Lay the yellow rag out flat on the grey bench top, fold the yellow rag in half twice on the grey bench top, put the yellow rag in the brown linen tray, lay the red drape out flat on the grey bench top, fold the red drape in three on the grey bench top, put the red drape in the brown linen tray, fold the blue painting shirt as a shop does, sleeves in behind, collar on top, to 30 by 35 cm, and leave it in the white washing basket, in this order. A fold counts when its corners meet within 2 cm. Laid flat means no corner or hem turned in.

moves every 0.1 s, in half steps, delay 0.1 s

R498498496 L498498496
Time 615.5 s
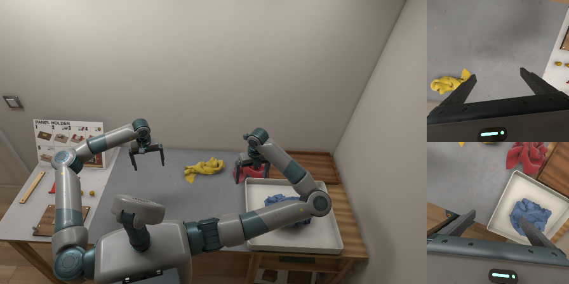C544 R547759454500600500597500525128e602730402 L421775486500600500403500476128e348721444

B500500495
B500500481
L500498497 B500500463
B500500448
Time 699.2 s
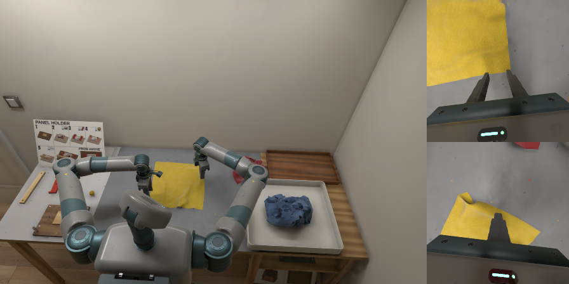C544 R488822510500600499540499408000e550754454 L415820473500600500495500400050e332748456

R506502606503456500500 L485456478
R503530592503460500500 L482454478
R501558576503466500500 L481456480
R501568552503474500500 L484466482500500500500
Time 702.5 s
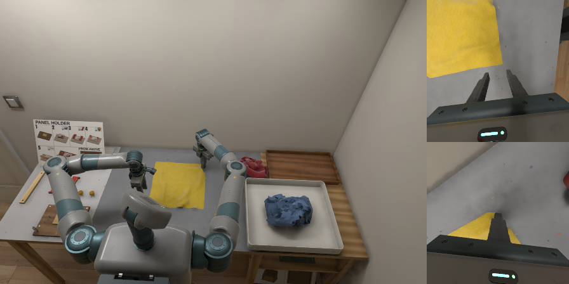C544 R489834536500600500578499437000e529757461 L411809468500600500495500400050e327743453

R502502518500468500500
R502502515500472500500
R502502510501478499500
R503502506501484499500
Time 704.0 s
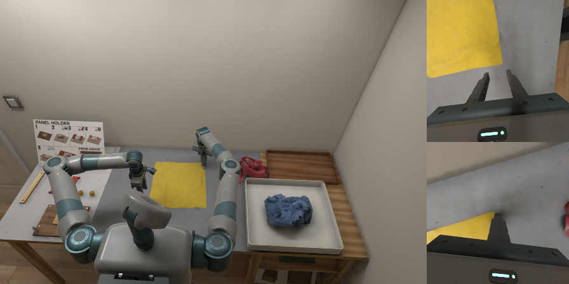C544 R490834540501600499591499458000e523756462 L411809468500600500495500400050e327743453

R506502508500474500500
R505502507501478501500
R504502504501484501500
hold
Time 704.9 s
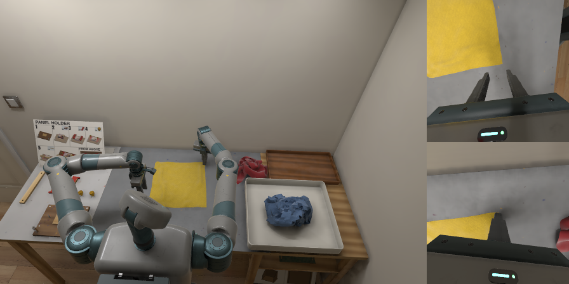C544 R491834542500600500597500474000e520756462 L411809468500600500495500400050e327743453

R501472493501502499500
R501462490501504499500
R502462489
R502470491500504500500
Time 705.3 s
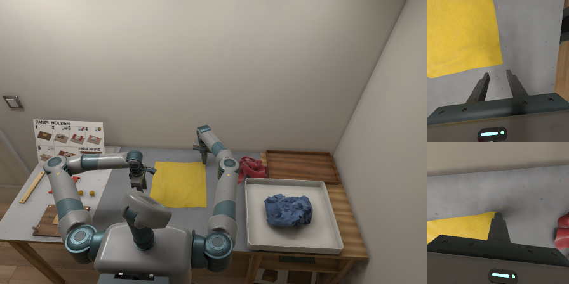C544 R491830542501600500596499473000e523753462 L411809468500600500495500400050e327742453

R501482493
hold
L501500499
hold
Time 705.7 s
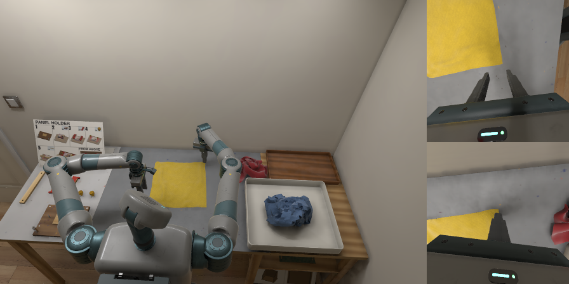C544 R491827541501600500596499472000e524752462 L411809468500600500495500400050e327743453

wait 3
R503498497
hold
hold
R505490483500506500540
R508484467500514500540
R514472446501526501540
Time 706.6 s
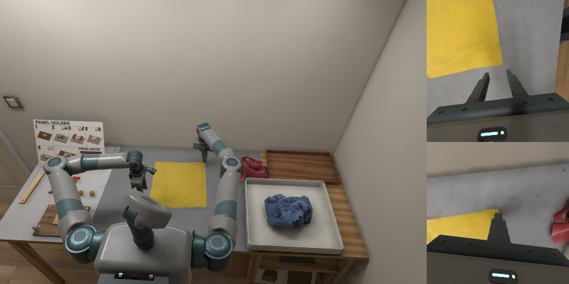C544 R491826540501600500595499470021e527752462 L411809468500600500495500400050e327743453

R523462427501534501500
R527456414500540503500
R530454408499542501500
R524458408497544503500
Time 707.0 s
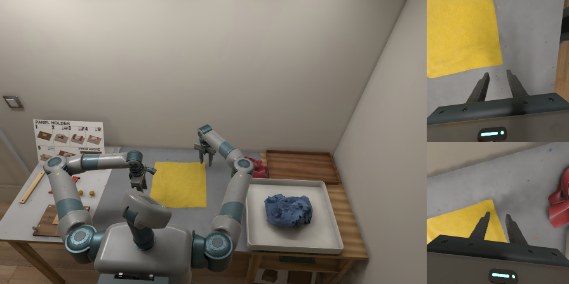C544 R494822531501600501590500456045e540751458 L411809468500600500495500400050e327743453

R518460409499544501500
R516464411499544501500
R516468411497544500500
R516472411496544502500
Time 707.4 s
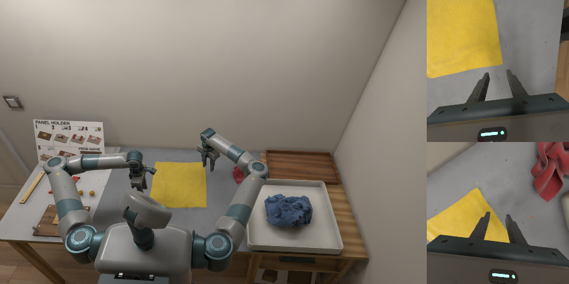C544 R497815517500600502576501435045e555749453 L411809468500600500495500400050e327743453

R513474409496544502500
R510474409499544501500
R506476411499544501500
R504480412499544501500
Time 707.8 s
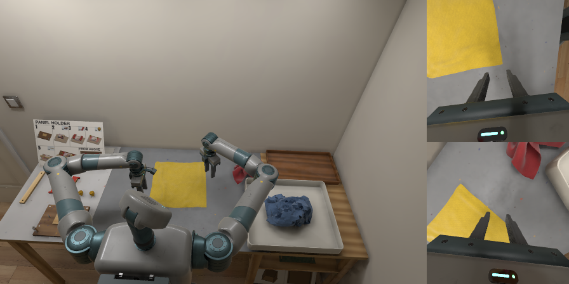C544 R499811501500600501556501417045e566747446 L411809468500600500495500400050e327743453

R501484412497544500500
R499490412497544500500
R496492412497544500500
R493494413499544501500
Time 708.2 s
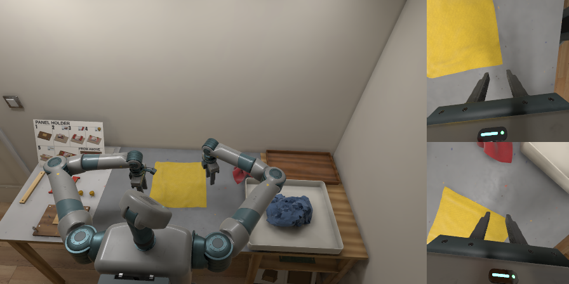C544 R500809487500600501534501406045e572748442 L411809468500600500495500400050e327743453

R492494414499542501500
R492494414499542501500
R495496417497542500500
R495496431497534500500
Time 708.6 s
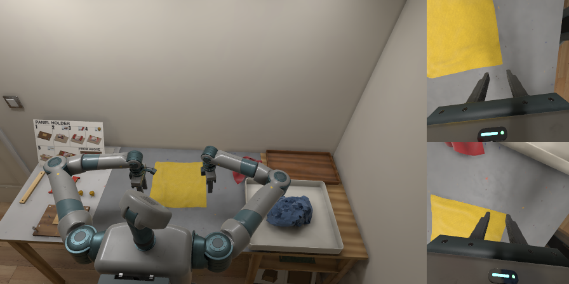C544 R498808473499600501510501401045e576748438 L411809468500600500495500400050e327743453

R498498449499526499500
R499498469
hold
hold
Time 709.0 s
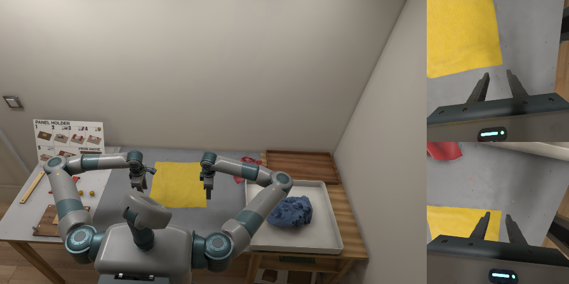C544 R498808466500600500496500400045e577748437 L411809468500600500495500400050e327743453

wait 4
R499498499
hold
hold
R499498499
hold
hold
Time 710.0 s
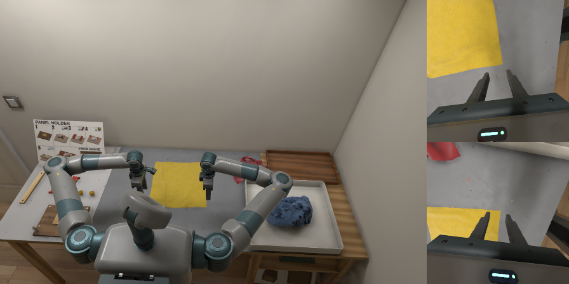C544 R498808465500600500496500400045e577748437 L411809468500600500495500400050e327743453

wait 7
R498500514500500500493 L502498513500500500488
R496502534 L503500530
R492502563500498500500 L503502557500498500500
R487502586e466496529 L504506579
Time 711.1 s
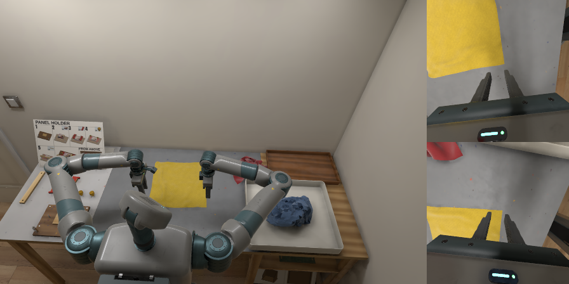C544 R497808470500600500496500400038e575749439 L411809472500600500495500400038e328743453

R484504601501496501500 L502506596
R484504610501496501500 L502504605503498500500
R484510610501496501500 L502502607
R484512610503496500500 L505502607503498500500
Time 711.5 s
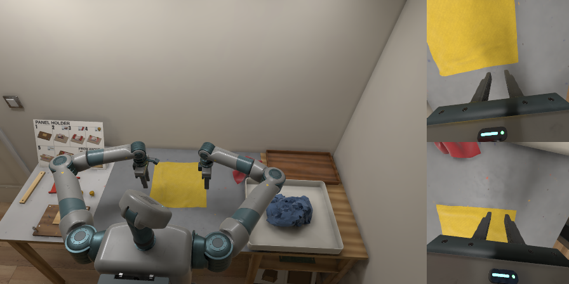C544 R495809487499600499498499400038e568748445 L412811489500600500497500400038e333744456

R483516608503496500500 L505506607
R483516608503496500500 L502512607501498501500
R481518610 L505518605
R481522610503496500500 L508524602503498500500
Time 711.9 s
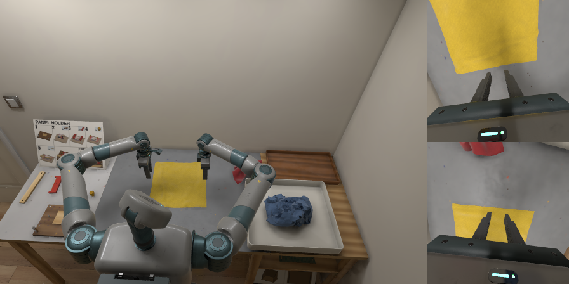C544 R492812503499600499500499400038e560749449 L412812504500600499497499400038e339744459

R483528608 L509528600503498500500
R485534605 L508532599
R485542603503498500500 L508540599
R485550597 L509548597
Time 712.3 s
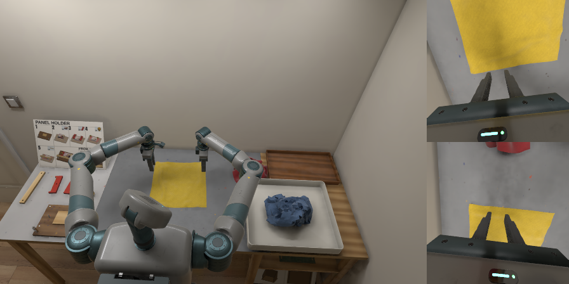C544 R490817521499600499501499400038e547750456 L414817521500600499498499400038e349746464

R487568586 L508564586
R489578571 L508578569
R494572548 L504574547
R496552531 L504558528
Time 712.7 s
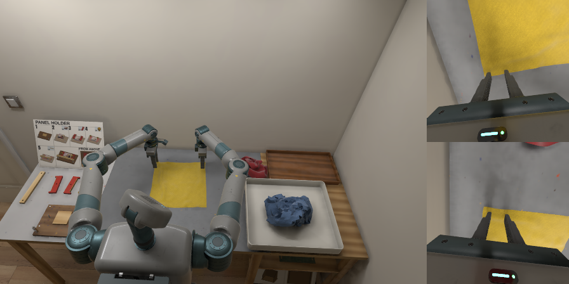C544 R487829536499600499502499400038e529755461 L415829536500600499498499400038e364753468

R498530514 L502532513
L502514504
hold
hold
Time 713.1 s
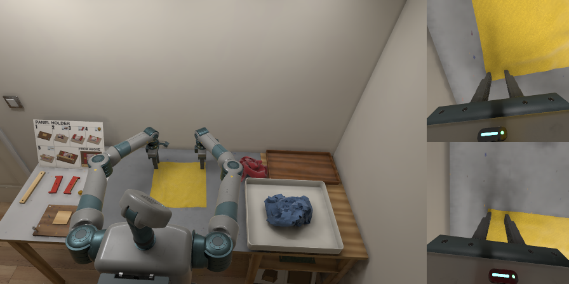C544 R487833538499600500502500400038e525757461 L415834538500600500498500400038e367755468

hold
L501500499500498500500
R500502497 L501502499
R500504497 L500504497
R500506497
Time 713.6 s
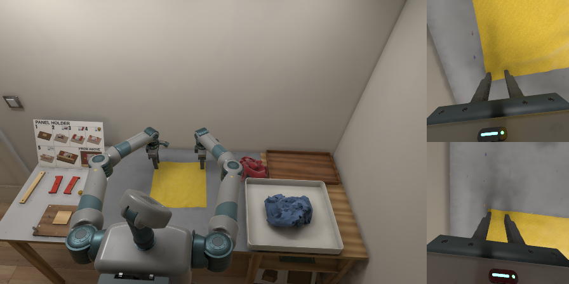C544 R487833538499600500502500400038e525757461 L415834538500600500499500400038e367755468

R500508497 L500504497
L500506497
hold
hold
R501508499500500500490 L500506497500500500490
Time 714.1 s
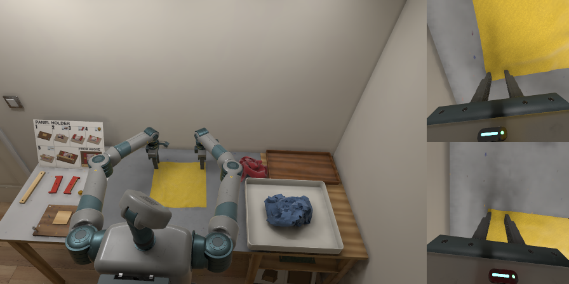C544 R487834538499600500502500400038e525758461 L415834538500600500499500400038e367755468

R501506499500500500490 L500506497500500500490
R500506497500500500490 L500506497500500500490
R501506496500500500490 L500508497500500500490
R501506496500500500490 L500506497500500500490
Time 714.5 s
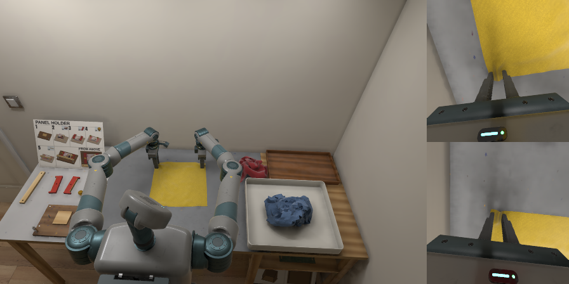C544 R487834538499600500502500400019e525758461 L415834538500600500499500400018e367755468

R501506496500500500491 L500506497500500500491
R500506497500500500494 L500506497500500500494
R501506499500500500495 L500506497500500500495
hold
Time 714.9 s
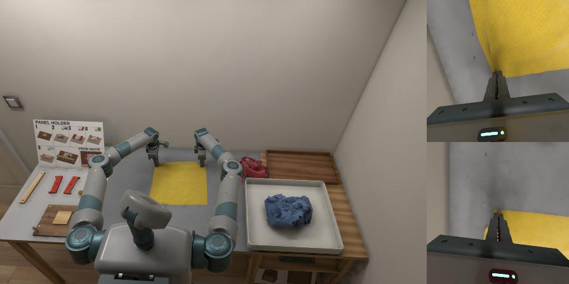C544 R487834538500600500502500400003e525758461 L415834538500600501499501400003e367755468

hold
hold
L500508497
hold
L500506497
hold
hold
hold
L500508497
hold
L500506497
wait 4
L500508497
hold
L500506497
hold
R500508497
hold
R501506499 L500508497
hold
L500506497
hold
hold
L500508497
hold
L500506497
hold
hold
L500508497
hold
L500506497
hold
R500508497
L500508497
R501506499
L500506497
hold
hold
L500508497
hold
hold
hold
R503496494 L500496494
R501482490 L500482492
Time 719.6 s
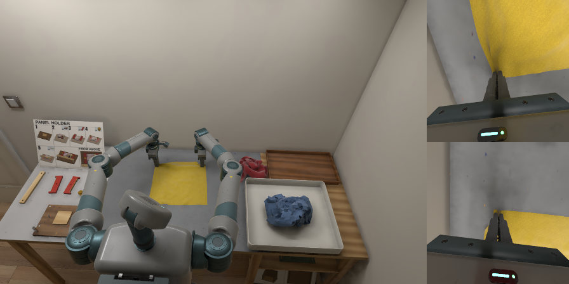C544 R487834538499600500502500400003e525758461 L415834538500600501499501400003e367755468

R502460480499500499500 L499458483497500500500
R501436472 L502434474
R501420460501500499500 L501422463501500501500
R502420453506500500500 L502424456504500501500
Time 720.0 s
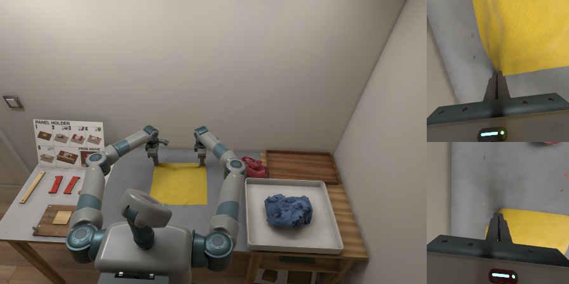C544 R487826535500600500502500400003e531754461 L416826535500600500499500400003e363751467

R502426448507502501500 L502432450507500501500
R501434442510502501500 L500440446510500498500
R504444436510502501500 L500450438511500499500
R507450430511502499500 L500456432513500498500
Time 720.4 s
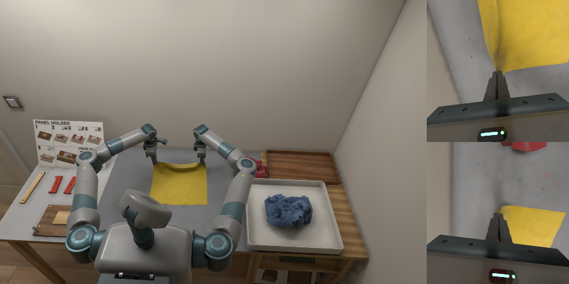C544 R487815526500600506501506400003e544749457 L416816526500600506499506400003e353746465

R509464425513502501500 L499462424513500498500
R512476422513500501500 L499470418513500498500
R509488419513500501500 L499478415514500499500
R506494416513500501500 L500488416514500499500
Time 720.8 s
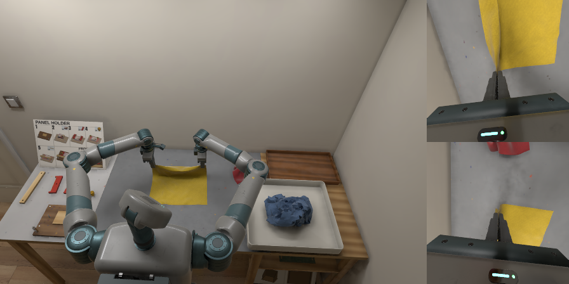C544 R489810514500599514501514401003e556747452 L416810514501599514499514401003e342744461

R503506416513500498500 L502502418513500501500
R503518416513500498500 L505516418511500499500
R503530422511500499500 L503528422511500499500
R502536426510500501500 L502536426510500498500
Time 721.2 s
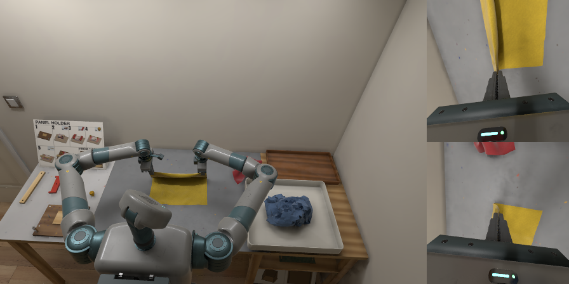C544 R489812501501598522501522402003e564750447 L416812501501598522499522402003e336745458

R504542430507500501500 L499542429508500500500
R504546430506500500500 L499546429
R504550433 L499550429
R503554435 L501554431
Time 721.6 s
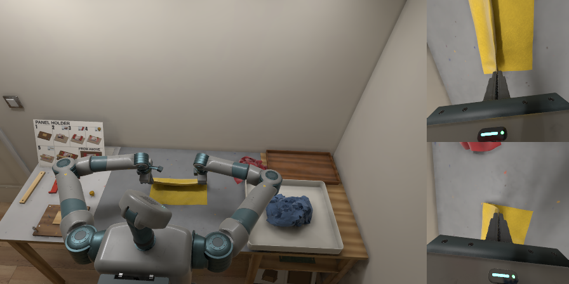C544 R490819490501597526501526403003e569755443 L416819490501597526499526403003e332750455

R503558438 L503558435
R501558442 L504558442
R502548453 L503548455e498530496
R501536466 L501534469
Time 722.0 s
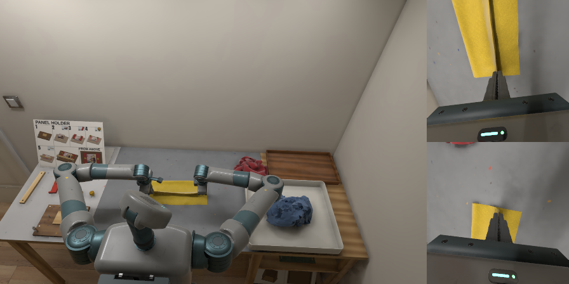C544 R490829481501597526501526403003e571761440 L416829480501597526499526403003e332757454

R502522480 L501518482
L498508490
hold
hold
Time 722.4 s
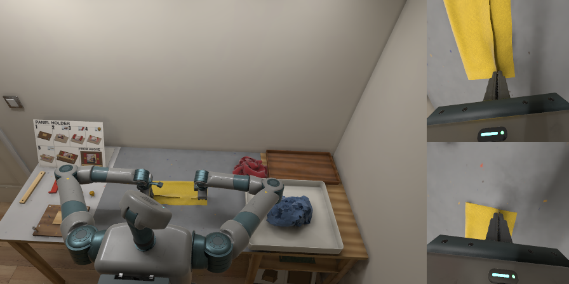C544 R490832478501597526501526403003e571763440 L416831478501597525499525403003e332758454

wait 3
R500496497494500500500 L501500499496500499500
R498496496489500501500 L501500499490500499500
R498494496480500501500 L500500497482500499500
R498494496475500501500 L500500497475500501500
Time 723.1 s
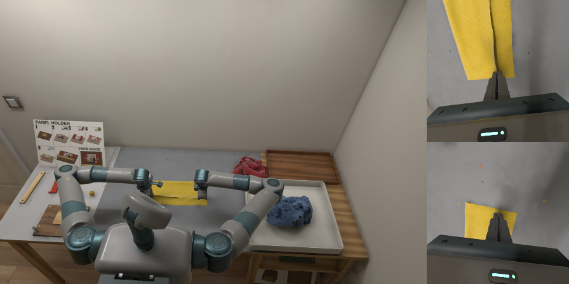C544 R490831478501597522501522403003e571762440 L416831478501598522499522402003e332758454

R496494496472500501500 L500498497472500501500
R496494496470500503500 L501498496470500500500
R496492496475500501500 L500496494476500500500
R498494496480500501500 L498498496482500499500
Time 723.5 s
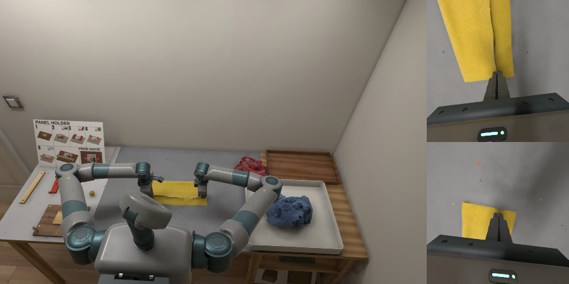C544 R490831478500600509501509400003e569761442 L416832478500600509499509400003e333757455

L498498496489500501500
L500498497
hold
hold
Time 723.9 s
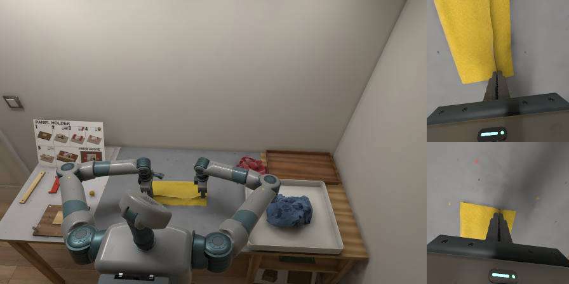C544 R490830478500600500501500400003e567761443 L416832478500600500499500400003e334757456

hold
R499498499500500500540 L500498497500500500540
R500498497500500500540 L500498497500500500540
R500498497500500500540 L500498497500500500540
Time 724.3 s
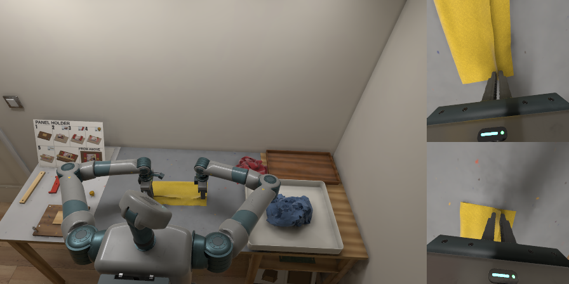C544 R490830478500600500501500400029e567761443 L416831478500600500499500400023e334757456

R500498497500500500537 L499498499500500500540
L499498499500500500533
hold
hold
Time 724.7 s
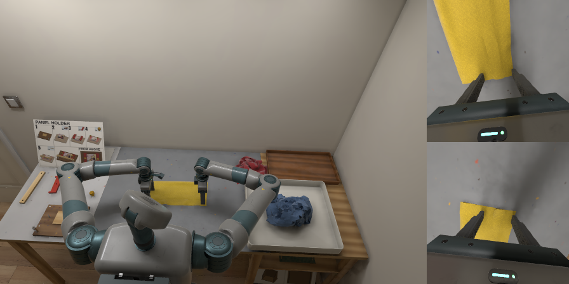C544 R490830477500600500501500400080e567761443 L416831478500600500499500400080e334756456

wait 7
R501498493500502500500 L501498493
R501498487 L499496486
R503498479500506500500 L499496475
R503500470501506499500 L499496469501500501500
R505502464501508499500 L497498465
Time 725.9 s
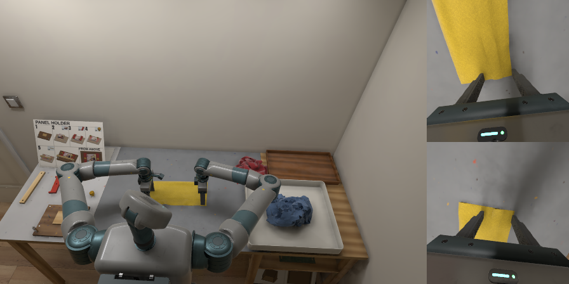C544 R490830475500600500499500400080e568761442 L416831476500600500499500400080e334757455

R505506464500506500500 L497502468
R504506471 L497504473
R502506480 L499506480
R502504489
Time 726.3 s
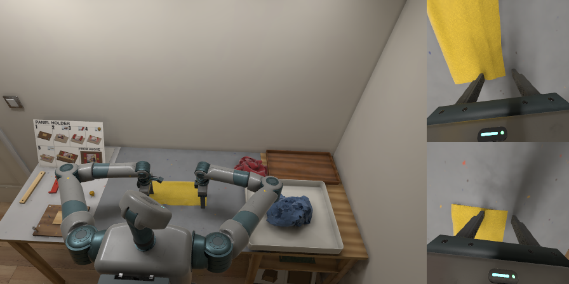C544 R491831471500600500496500400080e570762441 L415832471500600501499501400080e333757455

R501502493e500496500
hold
hold
hold
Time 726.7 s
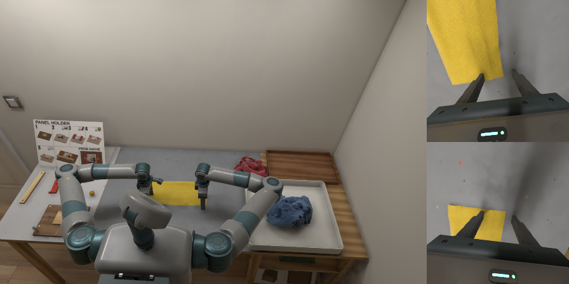C544 R491832470500600500496500400080e570761441 L415832470500600500499500400080e333757454

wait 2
L500500497
R499500499
hold
R500502497 L499500499
hold
L499500499
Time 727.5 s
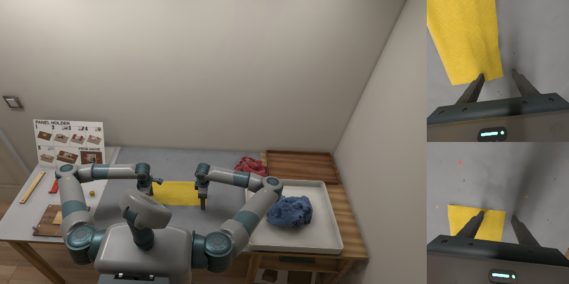C544 R491832470500600500496500400080e570762441 L415832470500600500499500400080e333758454

R501500499 L500500497
R500500500
L501502499
R499500499
hold
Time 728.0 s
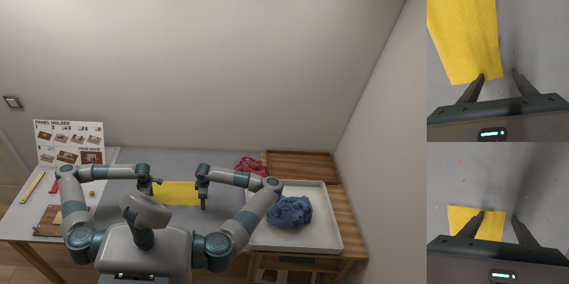C544 R491833470500600500496500400080e570762440 L415833470500600500499500400080e333758454

R500500497
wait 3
L500498497
R500500494 L498500496
R500500492 L497500492
R499500486 L498500487
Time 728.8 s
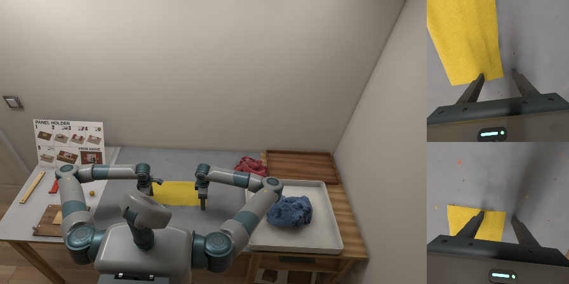C544 R491833470500600500496500400080e570762440 L415833470500600501499501400080e333758454

R501500482500502500500 L498498485
R501500482 L496500483
R501500482 L496500486
L498500487
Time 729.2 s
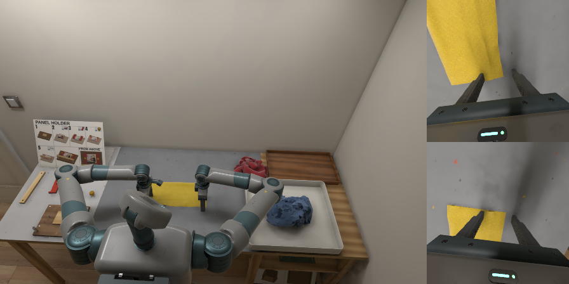C544 R491833467500600500495500400080e571762440 L415833468500600501499501400080e332758454

R499500489
hold
hold
hold
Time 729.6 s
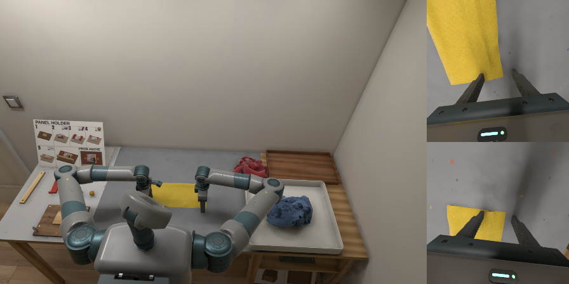C544 R491833466500600500495500400080e571763439 L415833467500600501499501400080e332758454

hold
R500488500 L500488500
R500478503 L501478501499500499500
R499470507 L500470506
R496468507500498500500 L499468507
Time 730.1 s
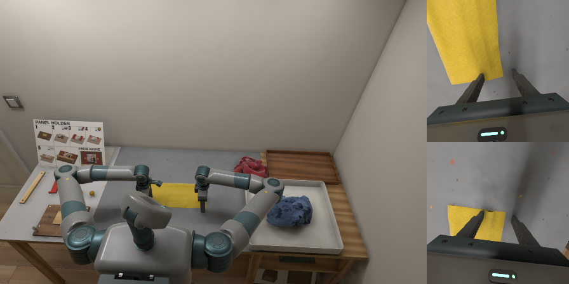C544 R491831466500600500495500400080e571761440 L415831467500600500499500400080e331757454

R496476504 L499476507
hold
L500494500
hold
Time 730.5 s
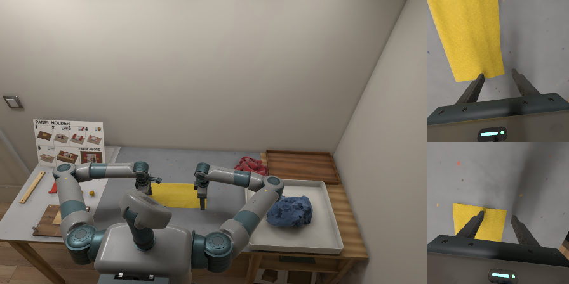C544 R490828467500600500496500400080e571760441 L415828468500600500499500400080e331756454

hold
R501496511500500500460 L499496510500500500460
R501494525500500500460 L501494525500500500460
R501492550500498500476 L502490548500500500470
